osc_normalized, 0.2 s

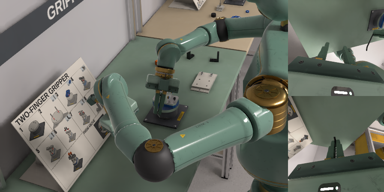R 435 13 1007, 1 53 -85, -89 -38 -25, 4. L 441 243 1079, 0 -25 -97, -32 -91 24, 44. Base. Camera -51 1104 1923, 36 -73 -58, -91 -40 -6

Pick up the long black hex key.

[0.018, -0.027, 0.144, 0.166, 0.217, -0.291, 1.00, -0.007, -0.328, 0.144, -0.331, 0.074, 0.195, 0.21, 0.000, 0.000, 0.000]
